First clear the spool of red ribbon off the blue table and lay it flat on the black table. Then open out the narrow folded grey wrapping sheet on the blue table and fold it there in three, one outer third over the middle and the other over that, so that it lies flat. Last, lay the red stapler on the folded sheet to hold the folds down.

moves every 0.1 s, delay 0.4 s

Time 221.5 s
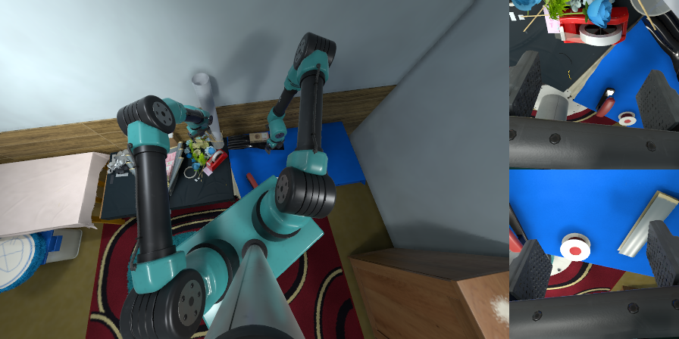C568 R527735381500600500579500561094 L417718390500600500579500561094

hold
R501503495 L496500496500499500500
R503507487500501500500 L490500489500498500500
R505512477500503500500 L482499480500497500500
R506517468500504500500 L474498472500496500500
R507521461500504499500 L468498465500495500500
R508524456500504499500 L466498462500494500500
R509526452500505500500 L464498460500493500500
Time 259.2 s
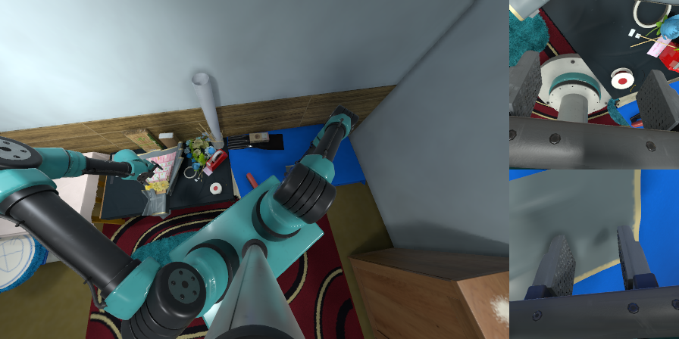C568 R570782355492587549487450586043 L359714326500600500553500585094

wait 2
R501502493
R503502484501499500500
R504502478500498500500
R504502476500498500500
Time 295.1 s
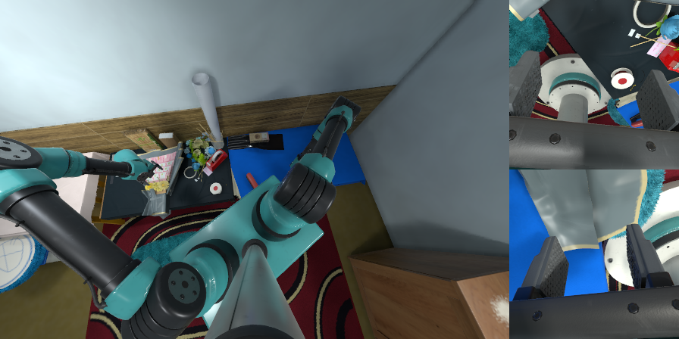C568 R570774326502600493518493402058 L359714326500600500553500585094

R507489498519501503500 L500500500
R507490497519501504500
R507490496519502504500
R506491495519502503500
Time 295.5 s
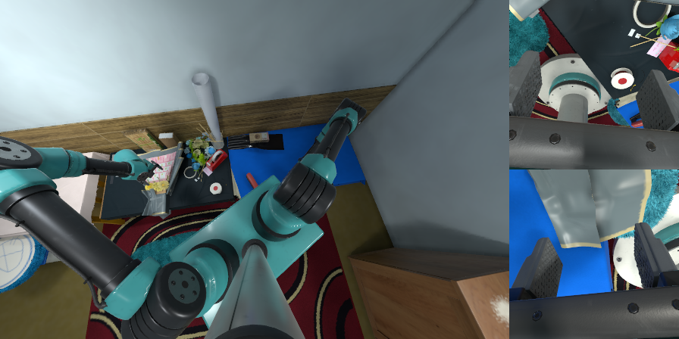C568 R572772325499600508518508402076 L359714326500600500553500585094

R506492494519501503500
R507493490519500503500
R507494486519500503500
R505497481519500502500
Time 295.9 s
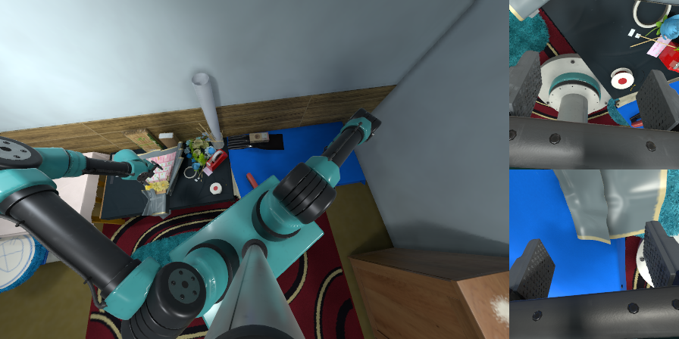C568 R576767324494592538514538409088 L359714326500600500553499585094

R504500478519500502500
R504503478519500503500
R504506479519500503500
R503512481517500502500
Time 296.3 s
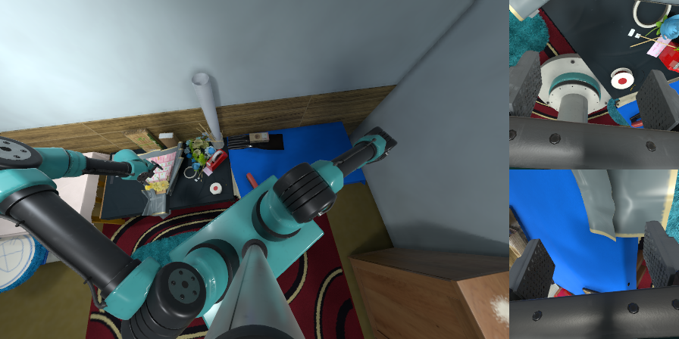C568 R578765319491580559512560421088 L359714326500600500553499585094

R503521484515500502500
R502531490514500502500
R501536497513500502500
R498527511508500501500
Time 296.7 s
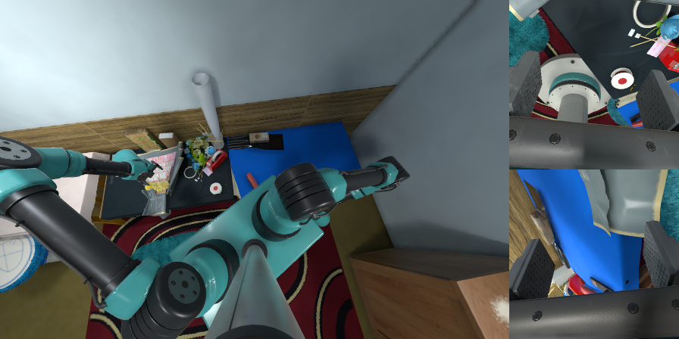C568 R579766311489561579509580440088 L359714326500600500553499585094

R496515525503500500500
R495508532
R496505532
R497502526
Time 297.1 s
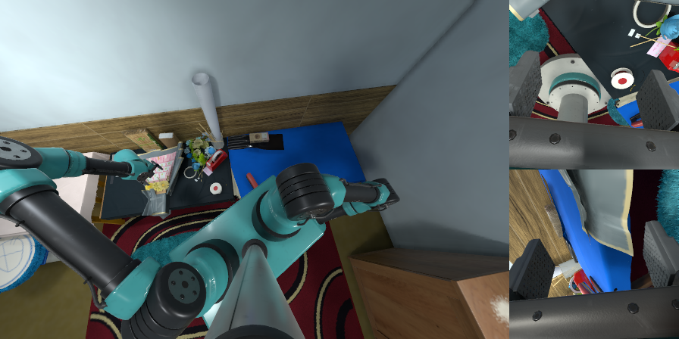C568 R580780310487543590506590458088 L359714326500600500553500584094

R497501519 L500500500
R498501510
hold
hold
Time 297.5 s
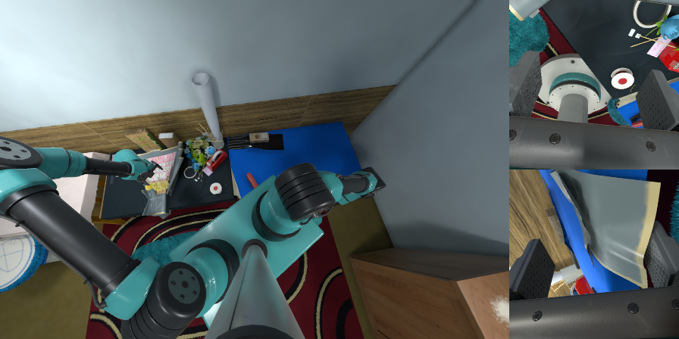C568 R578783323487542590506591458088 L359714326500600500553500585094

hold
R500500500500500500460
R500500500500500500460
R500500500500500500460
R500500500500500500460
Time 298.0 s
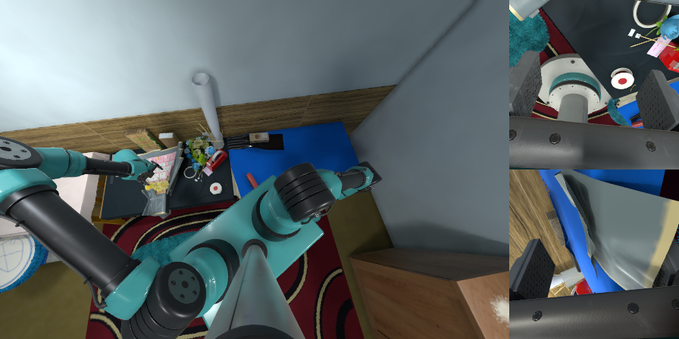C568 R577783325487542590506591458088 L359714326500600500553500585094

R500500500500500500460
R500500500500500500460
R500500500500500500460
R500500500500500500462
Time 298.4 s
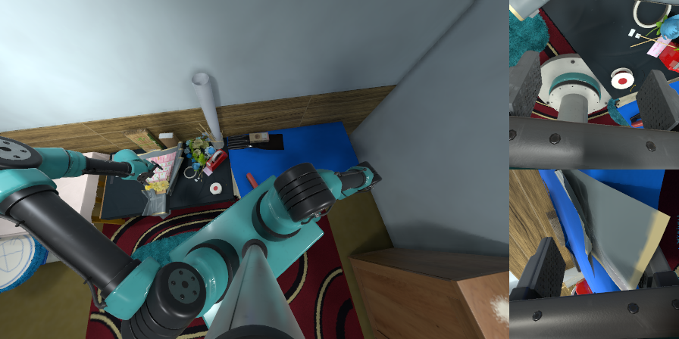C568 R577783325487542590506591458060 L359714326500600500553500585094

hold
hold
hold
hold
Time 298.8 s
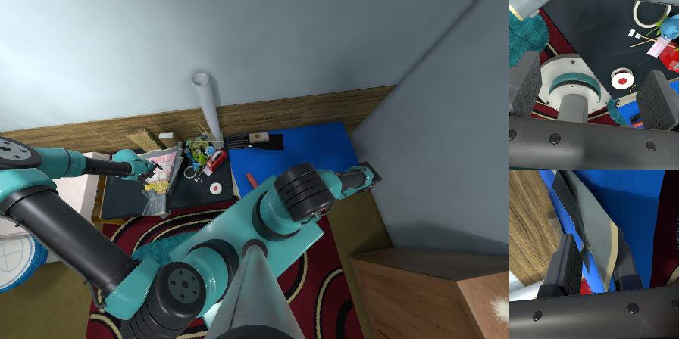C568 R577783325487542590506591458024 L359714326500600500553500585094

hold
hold
hold
hold
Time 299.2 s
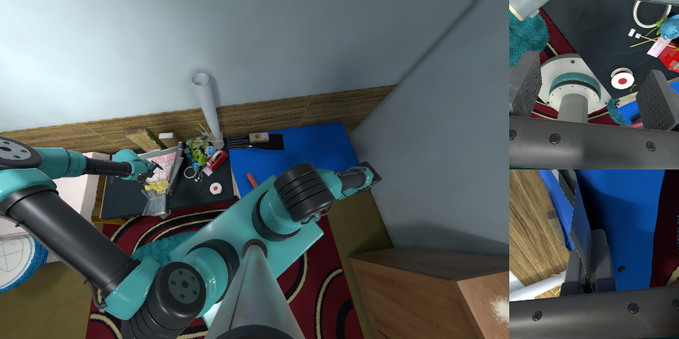C568 R577783325487542590506591458002 L359714326500600500553500585094

R500500501492500499500
R500501502484500498500
R500501504481500497500
R499500504481500497500
R499500504480500497500
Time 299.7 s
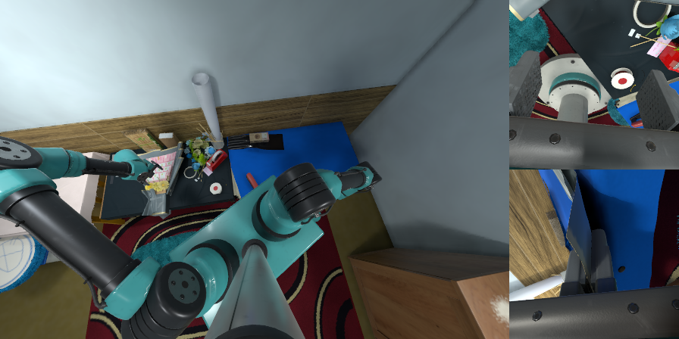C568 R577783325487544589506590457002 L359714326500600500553500585094

R499501505480500497500
R499502507480500497500
R499502508480500497500
R499502507481500497500
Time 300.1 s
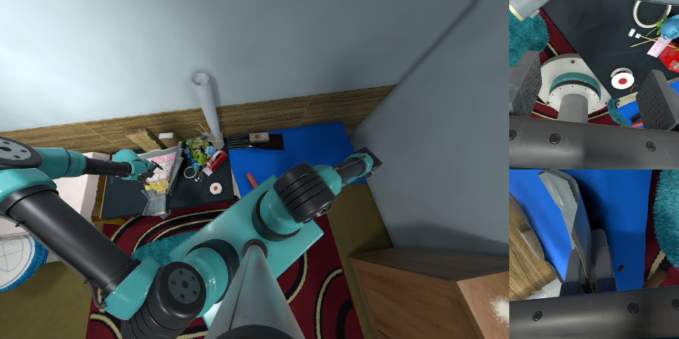C568 R577783327490569571510572432002 L359714326500600500553500585094

R499502507481500497500
R499502508480500497500
R498502508480500497500
R499501509480500497500
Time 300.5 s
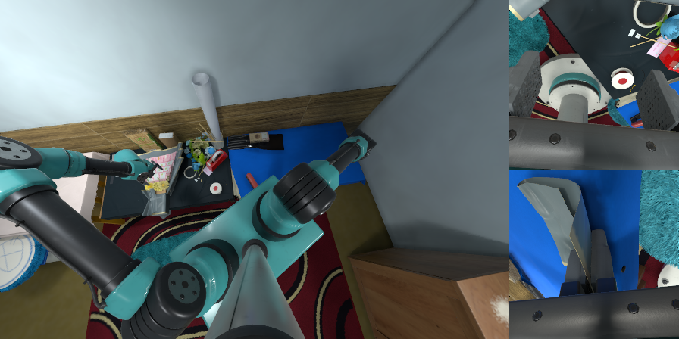C568 R577784329493585552513552416002 L359714326500600500553500585094

R499501509480500497500
R499501510481500497500
R499501509481501497500
R499500508484501498500
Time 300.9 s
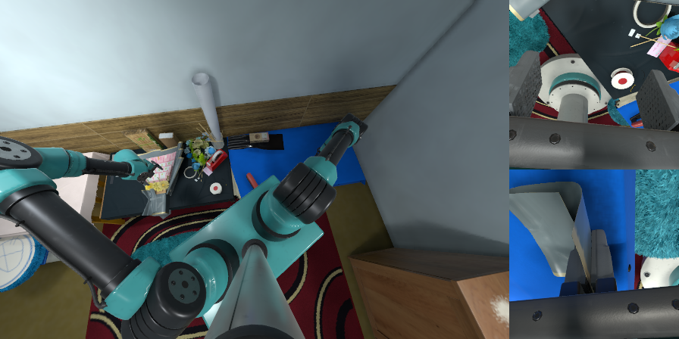C568 R576784332497597526514526405002 L359714326500600500553500585094

R499500506487500499500
R500500503489500499500
R500500503491500499500
R499500503493500499500
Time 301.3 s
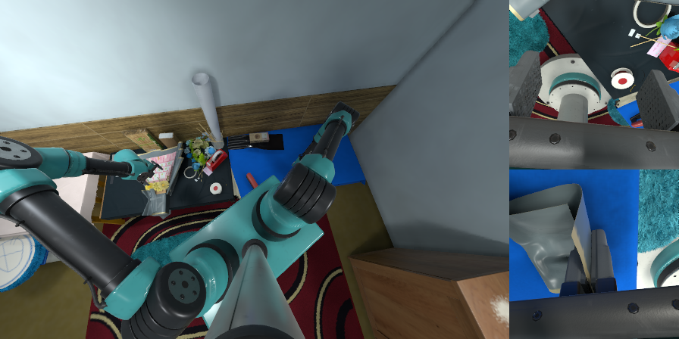C568 R576785336501600498514498401002 L359714326500600500553500585094

R499500503493500500500
R499500503493500500500
R500500504492500499500
R501500504490500499500
